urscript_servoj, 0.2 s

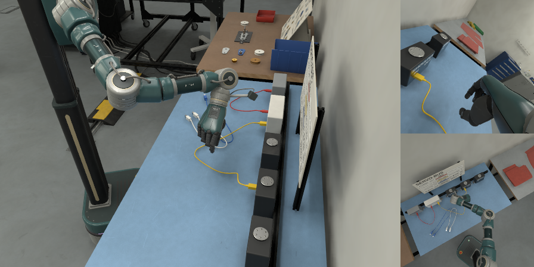R joints 38 57 -42 77 34 -115 126, 455 -511 150, -8 -3 -100, -54 -84 7, 13, tips 15 27 124, 15 66 125, 6 43 74, -10 40 66, -21 39 59. Torso joints 816. Base. Camera 276 -1286 845, 13 77 -63, 98 -19 -3
servoj([0.6694, 0.9879, -0.7270, 1.3506, 0.5967, -2.0041, 2.1984])
rq_move(222)
set_thumb([0.015, 0.027, 0.124])
set_index([0.015, 0.066, 0.125])
set_middle([0.006, 0.043, 0.074])
set_ring([-0.010, 0.040, 0.066])
set_little([-0.021, 0.039, 0.059])
set_torso([0.816])
set_base([0.000, 0.000, 0.0000])

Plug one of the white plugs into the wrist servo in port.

servoj([0.6678, 0.9898, -0.7263, 1.3501, 0.5977, -2.0017, 2.1974])
set_index([0.015, 0.067, 0.125])
set_base([0.000, 0.000, 0.0001])
